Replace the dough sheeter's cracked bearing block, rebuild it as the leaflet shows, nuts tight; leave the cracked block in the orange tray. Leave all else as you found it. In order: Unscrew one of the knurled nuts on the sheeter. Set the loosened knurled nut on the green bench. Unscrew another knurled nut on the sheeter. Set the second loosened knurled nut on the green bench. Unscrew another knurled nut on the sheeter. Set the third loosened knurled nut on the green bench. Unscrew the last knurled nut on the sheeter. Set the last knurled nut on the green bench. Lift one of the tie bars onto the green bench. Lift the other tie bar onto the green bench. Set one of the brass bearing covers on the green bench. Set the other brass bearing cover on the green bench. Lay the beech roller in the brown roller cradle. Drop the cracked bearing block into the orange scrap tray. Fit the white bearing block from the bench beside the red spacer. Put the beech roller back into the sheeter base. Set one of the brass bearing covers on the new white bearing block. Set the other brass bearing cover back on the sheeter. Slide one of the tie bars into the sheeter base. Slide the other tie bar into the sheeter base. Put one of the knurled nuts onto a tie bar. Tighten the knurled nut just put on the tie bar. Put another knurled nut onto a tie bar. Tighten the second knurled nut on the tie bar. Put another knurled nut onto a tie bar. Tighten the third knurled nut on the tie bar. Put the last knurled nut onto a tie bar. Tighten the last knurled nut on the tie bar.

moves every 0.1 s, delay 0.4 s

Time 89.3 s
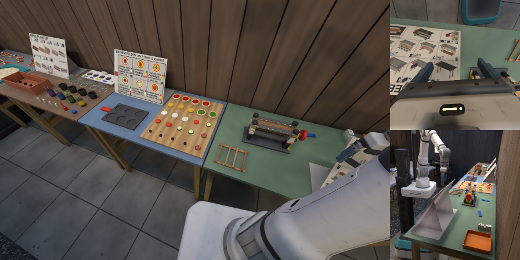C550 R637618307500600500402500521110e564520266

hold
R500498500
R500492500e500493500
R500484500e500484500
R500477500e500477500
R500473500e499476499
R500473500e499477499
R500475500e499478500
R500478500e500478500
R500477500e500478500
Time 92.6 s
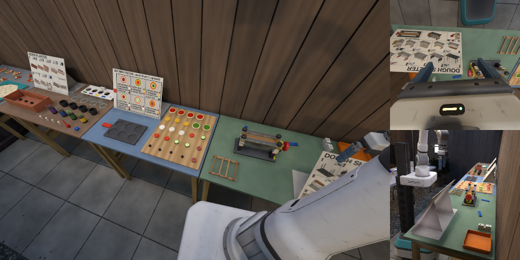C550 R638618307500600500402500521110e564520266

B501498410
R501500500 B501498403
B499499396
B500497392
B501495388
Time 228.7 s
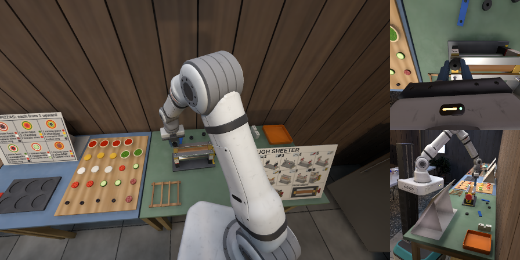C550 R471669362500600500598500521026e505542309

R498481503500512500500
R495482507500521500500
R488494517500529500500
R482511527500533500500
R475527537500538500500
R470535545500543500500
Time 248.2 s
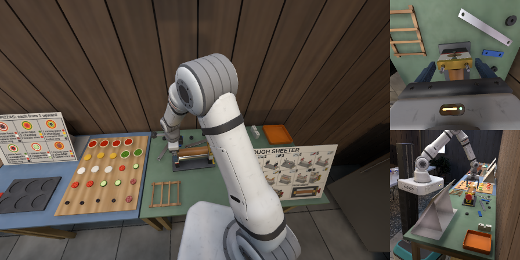C550 R472677355500600500489500599098e503543310

R500500500500500500490
R500499500500500500490
R500492500
R500482500
R500472500
R500467500
R496470504
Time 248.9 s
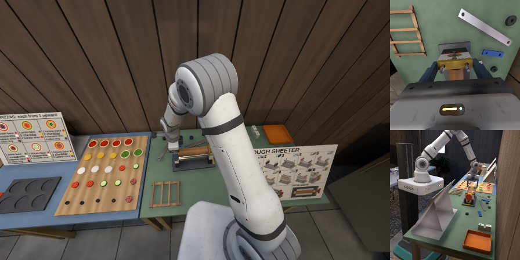C550 R472677355500600500489500599084e503543309

R490479509
R481499518
R473518525
R466532531500501500500
R462537535
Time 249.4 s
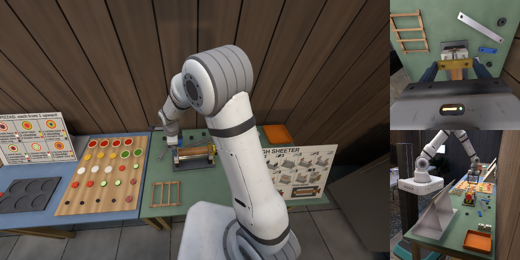C550 R472664356500600500489500599084e507537304

R461539537
R461539537
R460538537
R460538535
R468540529
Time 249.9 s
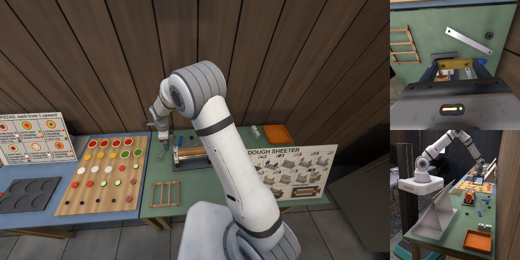C550 R456675370501600500490500599084e494555317

R478541520
R489533511
R496522504
R499513501
R500509499
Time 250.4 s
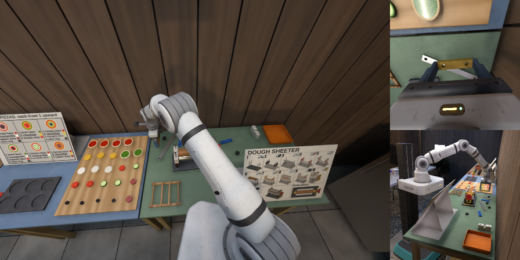C550 R439693386501600500490500599084e485579327

hold
hold
R501500500
hold
hold
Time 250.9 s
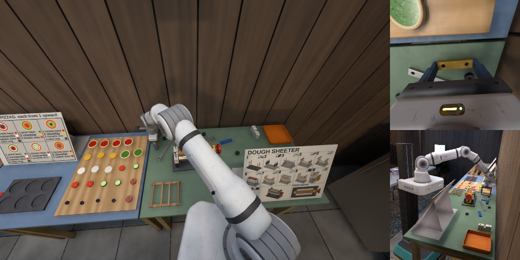C550 R436704389500600500490500599084e482590330

hold
R500501500500500500514
hold
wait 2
R500499499
hold
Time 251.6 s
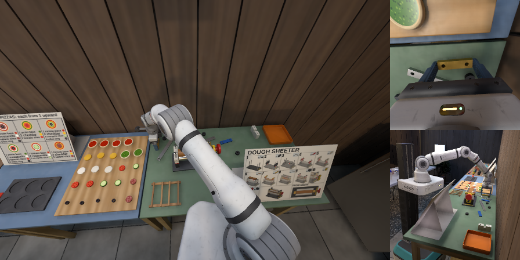C550 R436705389500600500490500599087e482590330

R500494500
R500486500
R506475501
R517466501
R534465503
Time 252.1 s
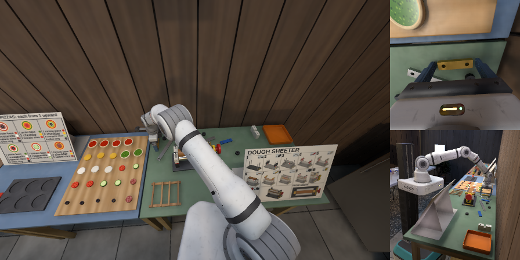C550 R436704388500600500490500599098e482590330

R550469504
R561474503
R566475500
R566475495
R564475490
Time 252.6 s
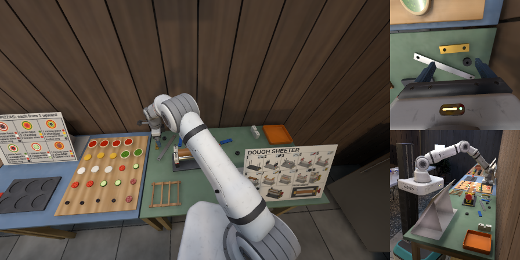C550 R448690390500600501490499599098e490574329

R562475485
R561475480
R559475474
R557476468
R554477463
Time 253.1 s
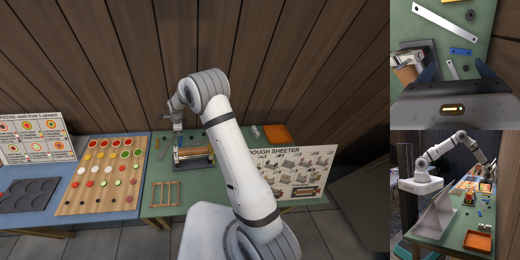C550 R477679387499600501490499599098e505558326

R551478460
R545483463
R536493469
R524505479
R512513489
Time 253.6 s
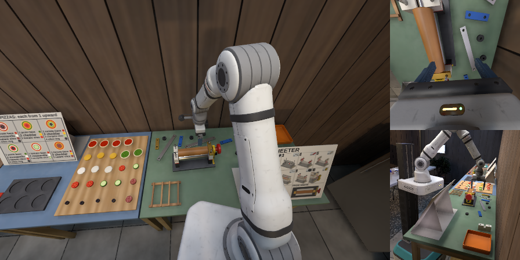C550 R508666370499600501490499599098e525537311

R504513496
R501507499
R500502500
hold
hold
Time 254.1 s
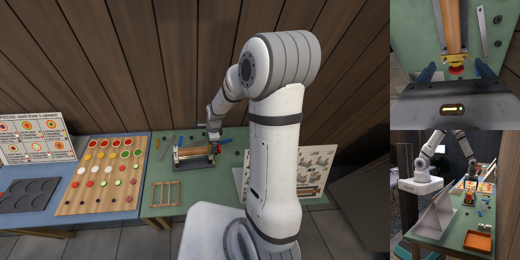C550 R519667361500600500490500599098e530533307

hold
R500505500
R500511500
R500517500
R500519500
R500517500500499500500
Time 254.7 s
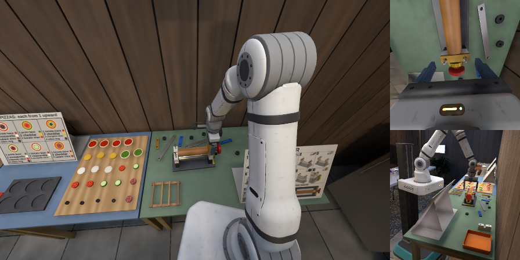C550 R519668361500600500490500599098e530533308

R500511500500499500460
R500505500500500500460
R500501500500500500460
R500500500500500500460
R500500500500500500460
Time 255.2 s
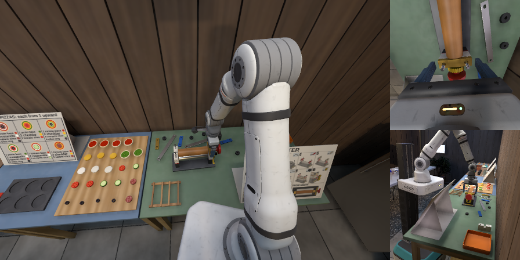C550 R519676361500600500489500599098e529538314

R500500500500500500490
R500498500500500500490
R500490500500500500490
R500480500
R501470499
